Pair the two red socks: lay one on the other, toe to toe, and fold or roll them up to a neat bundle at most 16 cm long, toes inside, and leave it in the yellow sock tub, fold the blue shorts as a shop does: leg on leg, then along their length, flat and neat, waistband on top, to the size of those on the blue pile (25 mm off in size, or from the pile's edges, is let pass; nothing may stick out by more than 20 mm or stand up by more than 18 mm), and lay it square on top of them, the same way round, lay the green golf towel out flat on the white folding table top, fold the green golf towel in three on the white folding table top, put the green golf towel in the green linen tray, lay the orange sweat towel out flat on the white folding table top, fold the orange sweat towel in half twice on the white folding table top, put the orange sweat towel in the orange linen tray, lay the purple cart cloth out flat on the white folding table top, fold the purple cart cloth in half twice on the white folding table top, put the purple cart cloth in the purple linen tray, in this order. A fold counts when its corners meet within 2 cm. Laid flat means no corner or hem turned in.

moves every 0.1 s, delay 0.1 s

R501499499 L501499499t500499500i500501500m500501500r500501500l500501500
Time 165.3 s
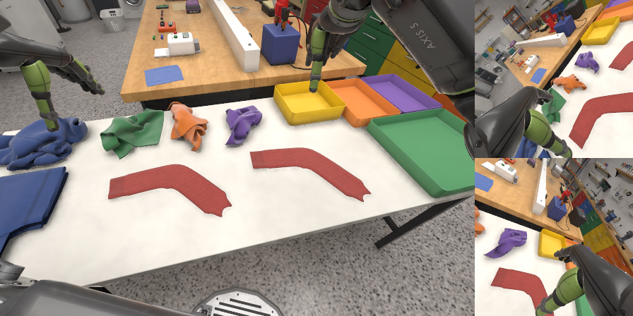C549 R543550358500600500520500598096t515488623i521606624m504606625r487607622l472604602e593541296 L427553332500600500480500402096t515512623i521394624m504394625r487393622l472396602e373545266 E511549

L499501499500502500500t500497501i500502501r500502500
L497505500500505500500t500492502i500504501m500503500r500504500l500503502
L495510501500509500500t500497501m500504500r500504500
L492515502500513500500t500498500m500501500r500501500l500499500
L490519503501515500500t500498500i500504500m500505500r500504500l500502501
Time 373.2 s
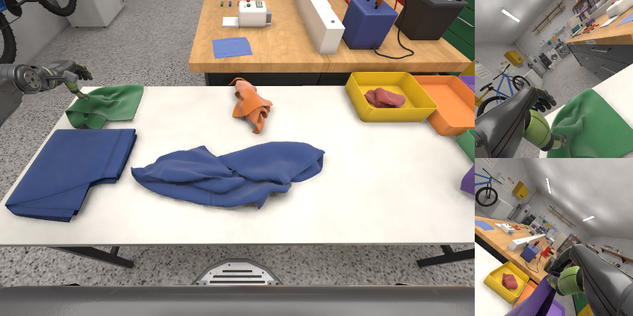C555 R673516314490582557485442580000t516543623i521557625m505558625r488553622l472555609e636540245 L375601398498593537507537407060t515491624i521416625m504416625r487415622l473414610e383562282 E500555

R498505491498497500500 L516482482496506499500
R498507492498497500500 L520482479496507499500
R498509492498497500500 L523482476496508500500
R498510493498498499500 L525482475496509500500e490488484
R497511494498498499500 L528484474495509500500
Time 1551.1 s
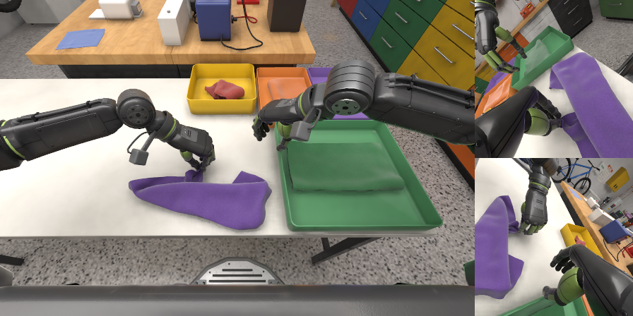C555 R523595332500600501423500564041t515519624i521575625m504574625r487575621l473577609e614554293 L477613326499600500400499497000t513462625i521449626m503450626r487453621l472451609e389561290 E500555

L487469510500498497500
L485470512500497497500
L483472513500496497500
L482472513500495497500e493489493
L482471512500495497500e493487493
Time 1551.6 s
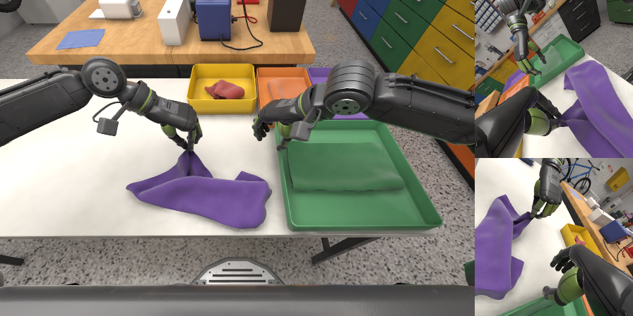C555 R523595332500600501423500564041t515519624i521575625m504574625r487575621l473577609e614554293 L470597332505600501400505492000t513462625i521449626m503450626r487453621l472451609e385556286 E500555

R500499499 L483471511500496497500
L483471509501496497500
L483470508501496497500
L483470507501496496500
L483470506500496496500
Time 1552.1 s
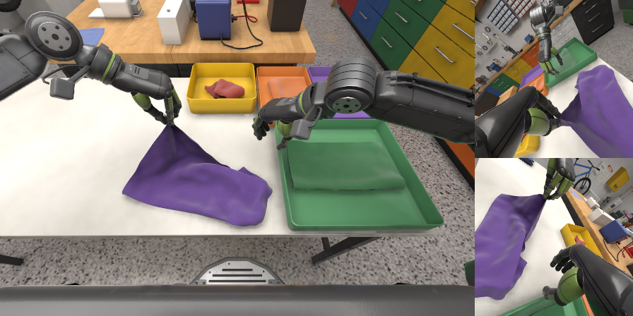C555 R523594332500600501423500564041t515519624i521575625m504574625r487575621l473577609e614554293 L460581339511599502402511484000t513462625i521449626m503450626r487453621l472451609e382550282 E500555

L484469506500496497500
L484469505501496497500
L486473504501497497500
L489477503501497497500
L492483502501498498500e498494497
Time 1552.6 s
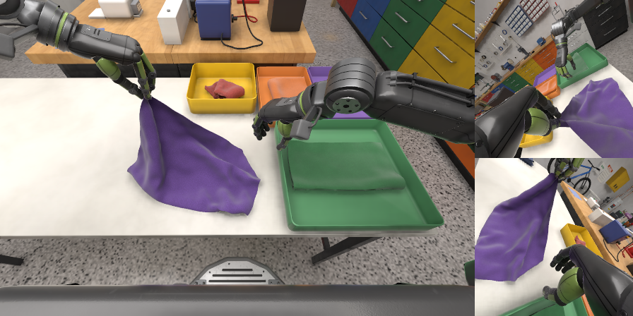C555 R523594332500600501423500564041t515519624i521575625m504574625r487575621l473577609e614554293 L452565342518598504404518477000t513461625i521449626m503450626r487453621l472451609e380547279 E500555

L495488500500499499500e499494498
L498494500
hold
hold
hold
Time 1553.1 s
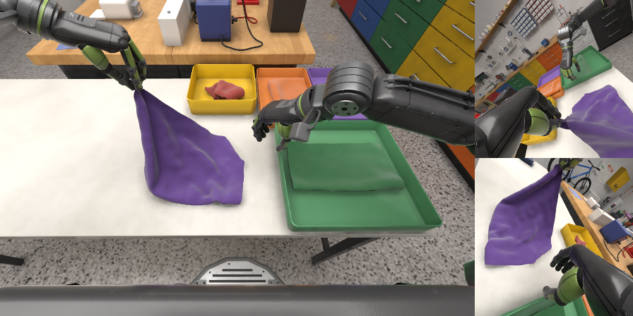C555 R523595332500600501423500564041t515519624i521575625m504574625r487575621l473577609e614555293 L449561343520598505405520475000t513461625i521449626m503450626r487453621l472451609e380546278 E500555

hold
hold
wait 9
L501498499
hold
hold
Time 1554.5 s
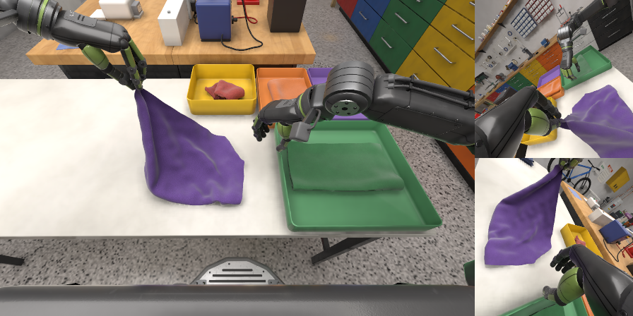C555 R523595332500600501423500564041t515519624i521575625m504574625r487575621l473577609e614555293 L449561343520598505405520475000t513461625i521449626m503450626r487453621l472451609e380546278 E500555

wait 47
L502492498501499498500
L504483498502498496500
L506474497502498495500
L508468497502497494500
L509463497502497492500
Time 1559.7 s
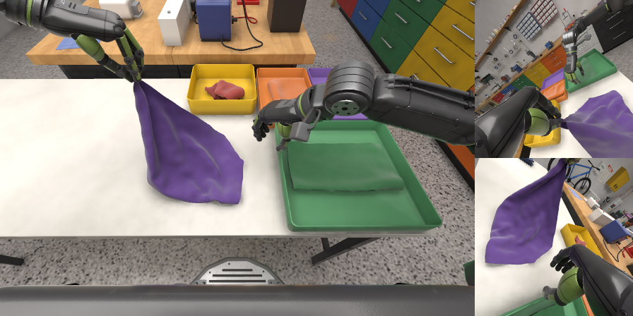C555 R523595332500600501423500564041t515519624i521575625m504574625r487575621l473577609e614555293 L451555343524597508407525473000t513461625i521449626m503450626r487453621l472451609e380545278 E500555

L509461496503497491500
L508460496503496491500e500490498
L507460496503497491500
L505460496503497491500
L505460496503497491500
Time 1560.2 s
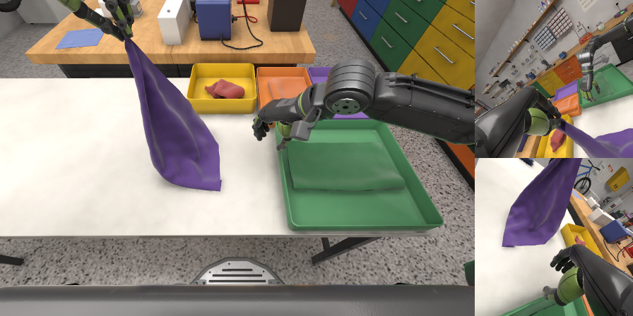C555 R523595332500600501423500564041t515519624i521575625m504574625r487575621l473577609e614554293 L455533342539591514414541469000t513461625i521449626m503450626r487453621l472451609e380539278 E500555

L505460496504496492500
L505460496504496492500
L505460496504497491500
L505460497504497491500e503489502
L505460497504497491500e503488501
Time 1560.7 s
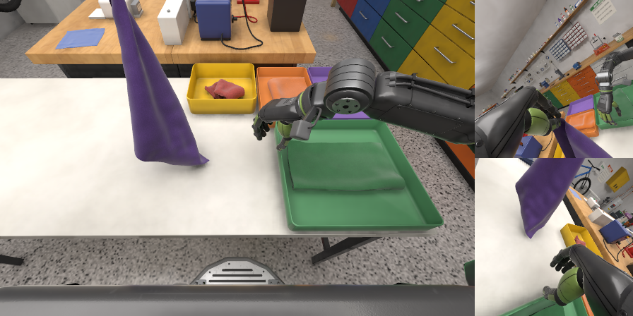C555 R523594332500600501423500564041t515519624i521575625m504574625r487575621l473577609e614554293 L458511340552582523424557467000t513461625i521449626m503450626r487453621l472451609e381535280 E500555

L505460496504497491500e504489502
L504461496504497491500e505490503
L504461497505497491500e505490504
L504465497504498492500e505490504
L502470497504498494500
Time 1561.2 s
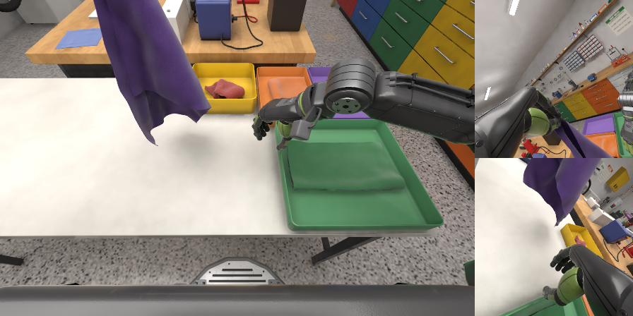C555 R523594332500600501423500564041t515519624i521575625m504574625r487575621l473577609e614554293 L461489340563571532437571468000t513461625i521449626m503450626r487453621l472451609e384529281 E500555

L502478498503498495500
L501485498
L501492498501499498500
hold
L500499499
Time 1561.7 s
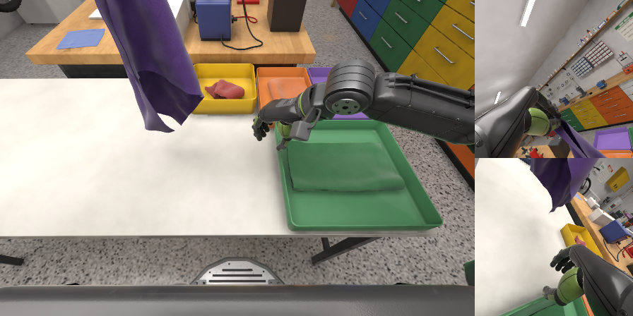C555 R523595332500600501423500564041t515519624i521575625m504574625r487575621l473577609e614554293 L461479339567564537443577470000t513461625i521449626m503450626r487453621l472451609e385526282 E500555

hold
hold
hold
hold
hold
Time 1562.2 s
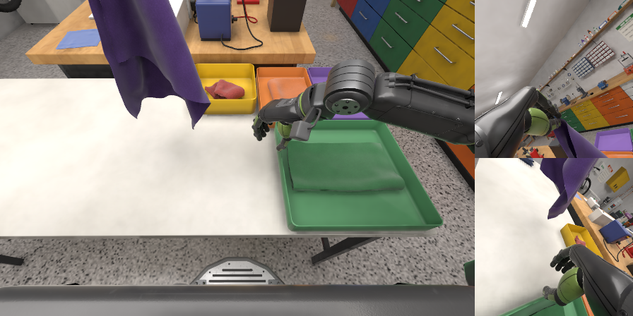C555 R523595332500600501423500564041t515519624i521575625m504574625r487575621l473577609e614554293 L461479339568564537444577470000t513461625i521449626m503450626r487453621l472451609e385526282 E500555

hold
hold
hold
hold
hold
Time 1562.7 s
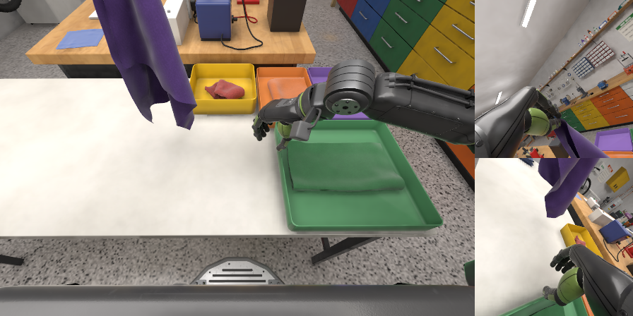C555 R523595332500600501423500564041t515519624i521575625m504574625r487575621l473577609e614554293 L461479339568564537444577470000t513461625i521449626m503450626r487453621l472451609e385526282 E500555

hold
hold
hold
hold
hold
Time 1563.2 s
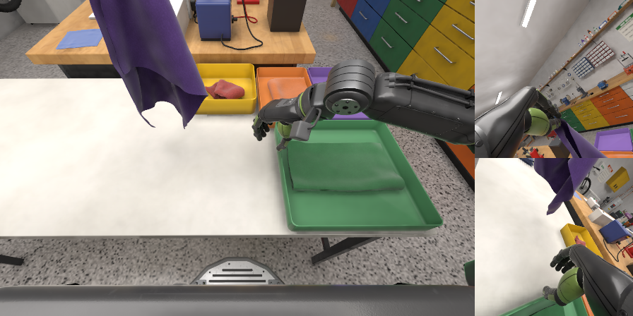C555 R523595332500600501423500564041t515519624i521575625m504574625r487575621l473577609e614554293 L461479339568564537444577470000t513461625i521449626m503450625r487453621l472451609e385526282 E500555

hold
hold
hold
hold
hold
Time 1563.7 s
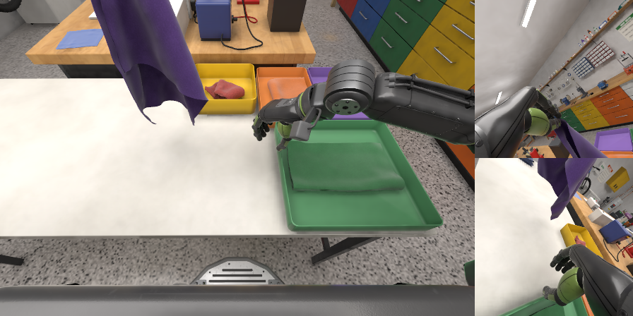C555 R523595332500600501423500564041t515519624i521575625m504574625r487575621l473577609e614554293 L461479339568564537444577470000t513461625i521449626m503450625r487453621l472451609e385526282 E500555

hold
hold
hold
hold
hold
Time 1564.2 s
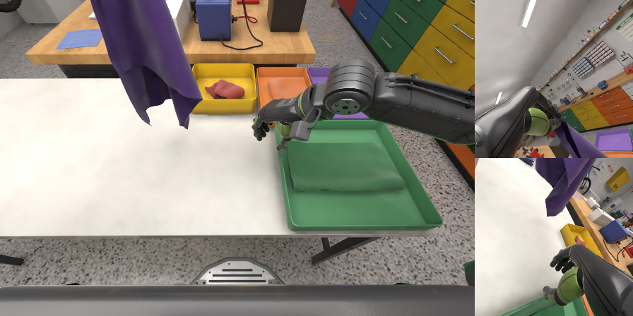C555 R523595332500600501423500564041t515519624i521575625m504574625r487575621l473577609e614554293 L461479339568564537444577470000t513461625i521449626m503450625r487453621l472451609e385526282 E500555

hold
hold
hold
hold
hold
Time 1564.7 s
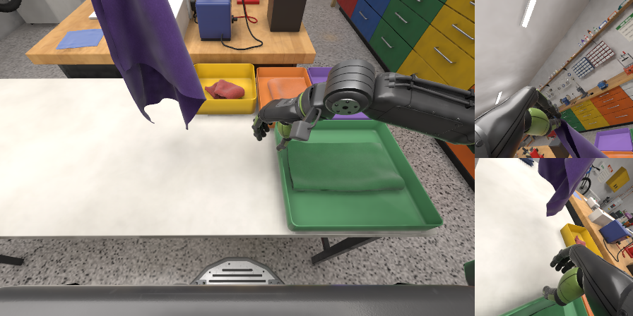C555 R523595332500600501423500564041t515519624i521575625m504574625r487575621l473577609e614554293 L461479339568564537444577470000t513461625i521449626m503450625r487453621l472451609e385526282 E500555

hold
hold
hold
hold
hold
hold
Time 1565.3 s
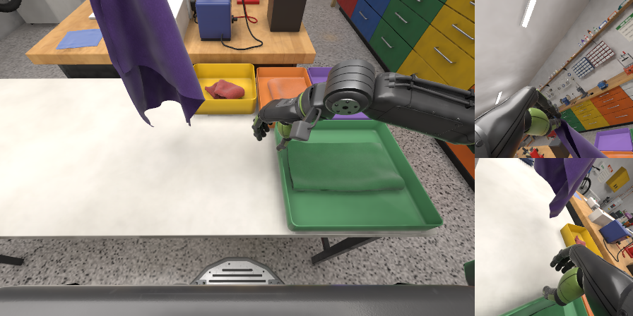C555 R523595332500600501423500564041t515519624i521575625m504574625r487575621l473577609e614554293 L461479339568564537444577470000t513461625i521449626m503450625r487453621l472451609e385526282 E500555

hold
hold
hold
hold
hold
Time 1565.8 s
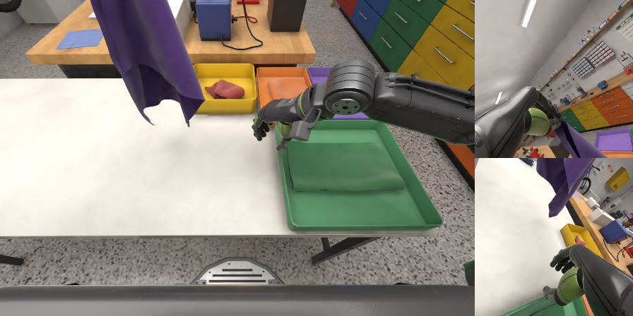C555 R523595332500600501423500564041t515519624i521575625m504574625r487575621l473577609e614554293 L461479339568564537444577470000t513461625i521449626m503450625r487453621l472451609e385526282 E500555

hold
hold
hold
hold
hold
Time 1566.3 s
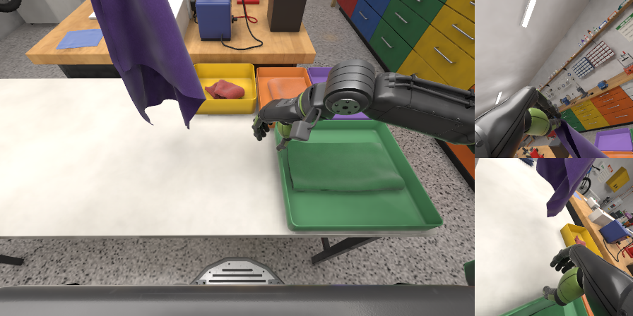C555 R523595332500600501423500564041t515519624i521575625m504574625r487575621l473577609e614554293 L461479339568564537444577470000t513461625i521449626m503450626r487453621l472451609e385526282 E500555

hold
hold
hold
hold
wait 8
B500502500
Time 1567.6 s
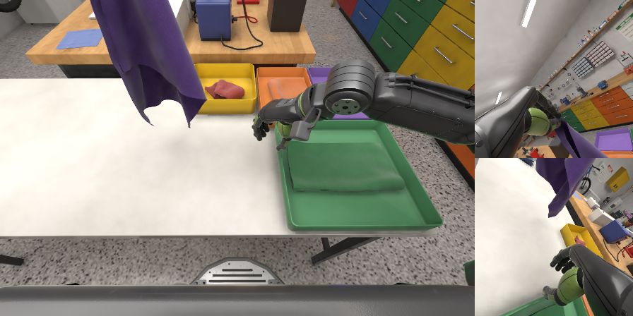C555 R523595332500600501423500564041t515519624i521575625m504574625r487575621l473577609e614554293 L461479339568564537444577470000t513461625i521449626m503450626r487453621l472451609e385526282 E500555

B499508500
B499515500
B498521500
B497527500
B497533500
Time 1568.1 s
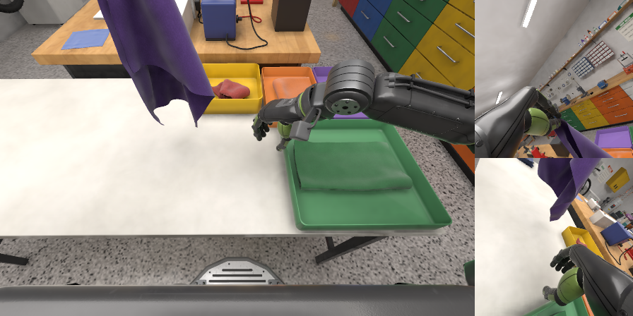C555 R523595332500600501423499564041t515519624i521575625m504574625r487575621l473577609e615554293 L461479339567564537444577470000t513461625i521449626m503450626r487453621l472451609e386526282 E500555

B496539500
B496544500
B495548500
B495553500
B495556500
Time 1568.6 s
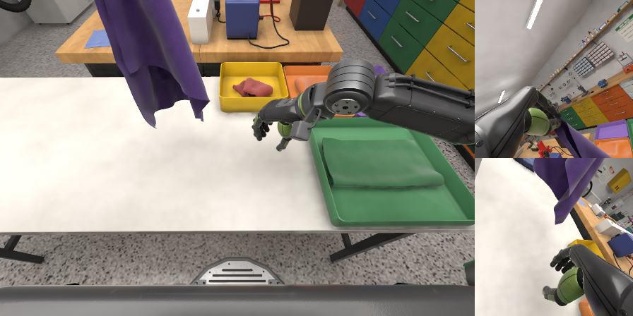C555 R523595332500600501423499564041t515519624i521575625m504574625r487575621l473577609e617554293 L461479339567564537444577470000t513461625i521449626m503450626r487453621l472451609e388526282 E500555

B495559500
B494562500
B494564500
B494565500
B493565500
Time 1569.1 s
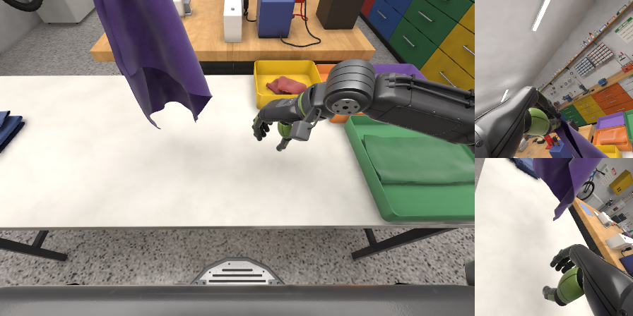C555 R523595332500600501423500564041t515519624i521575625m504574625r487575621l473577609e618554293 L461479339568564537444577470000t513461625i521449626m503450626r487453621l472451609e389526282 E500555

B493565500
B494565500
B494564500
B494561500
B494559500
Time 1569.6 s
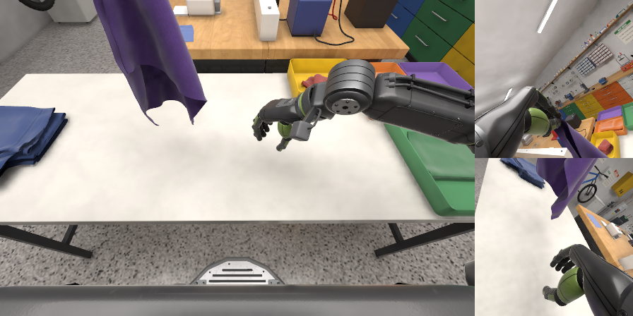C555 R523595332500600501423500564041t515519624i521575625m504574625r487575621l473577609e618554293 L461479340568564537444577470000t513461625i521449626m503450626r487453621l472451609e389526282 E500555

B495556500
B495552500
B496547500
B496542500
B496537500
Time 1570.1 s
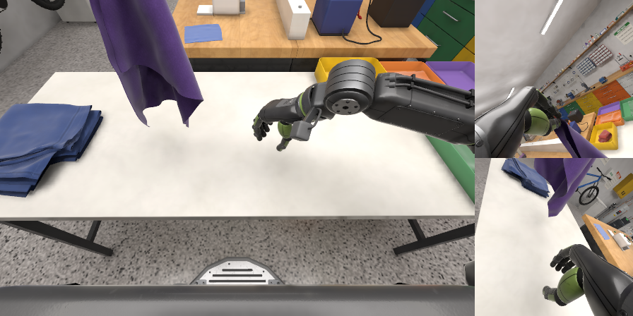C555 R523595332500600501423500564041t515519624i521575625m504574625r487575621l473577609e615554293 L462479340568564537444577470000t513461625i521449626m503450626r487453621l472451609e386526282 E500555

B497532500
B498526500
B498519500
B499513500
B499506500
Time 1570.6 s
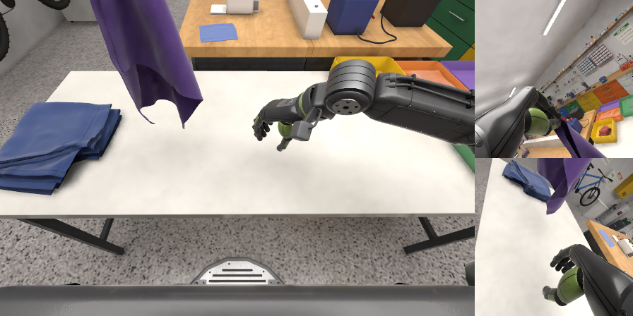C555 R523595332500600501423500564041t515519624i521575625m504574625r487575621l473577609e616554293 L462479340568564537444577470000t513461625i521449626m503450625r487453621l472451609e387526282 E500555

hold
hold
hold
hold
L499499499
